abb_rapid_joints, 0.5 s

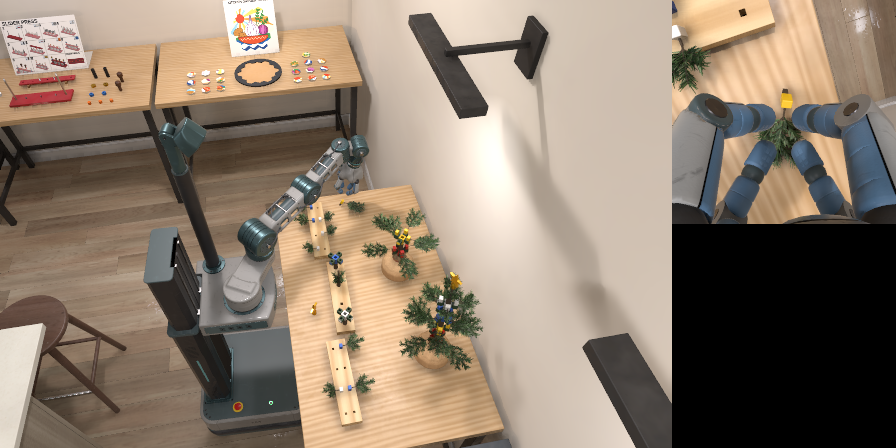R joints -63 23 70 11 36 108 -25, 510 472 120, -20 7 -98, 86 50 -14, 27, tips 0 -23 157, 23 0 158, 0 23 157, -23 0 158. Torso joints 594. Base. Camera 303 -984 1665, 7 63 -77, 99 -12 -1
MoveAbsJ [-63.2,22.9,70.4,10.9,36.2,108.0,-24.7], vmax, fine, tool0;
g_MoveTo 27.3;
Set_thumb [0.0,-23.3,157.5];
Set_index [22.7,0.0,157.6];
Set_middle [0.0,23.0,157.4];
Set_ring [-23.0,0.0,157.5];
Set_torso [593.7];
Set_base [0.0,0.0,0.0];

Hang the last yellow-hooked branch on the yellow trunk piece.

MoveAbsJ [-63.0,23.1,75.2,7.8,58.6,108.3,-38.0], vmax, fine, tool0;
g_MoveTo 27.5;
Set_thumb [0.0,-23.4,157.5];
Set_index [22.9,0.0,157.7];
Set_middle [0.0,23.3,157.5];
Set_ring [-23.4,0.0,157.4];
